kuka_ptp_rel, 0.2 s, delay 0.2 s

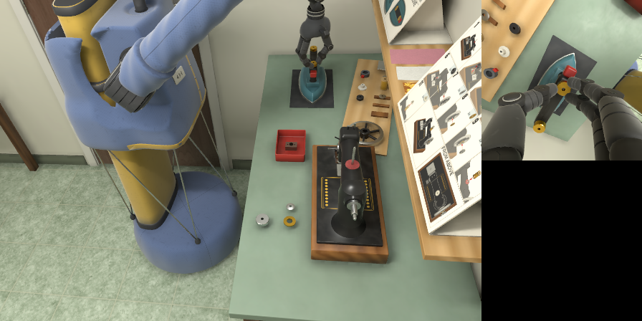R joints 134 1 -115 108 -54 35 -12, 605 184 935, 0 0 -100, -86 -50 0, 14, tips 0 -19 175, 15 19 177, -15 17 176. Torso joints 480. Base. Camera 703 -1212 1801, -21 68 -70, 97 21 -9

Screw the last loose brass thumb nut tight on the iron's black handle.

PTP_REL {A1 -1.88, A2 0.73, A3 2.40, A4 -0.32, A5 -3.51, A6 -0.78, A7 20.90}
GRIP(0.0)
SET_thumb({thumb_x 0.0, thumb_y -1.1, thumb_z 1.1})
SET_index({index_x 0.0, index_y 1.0, index_z 0.0})
SET_torso({t1 -1.7})
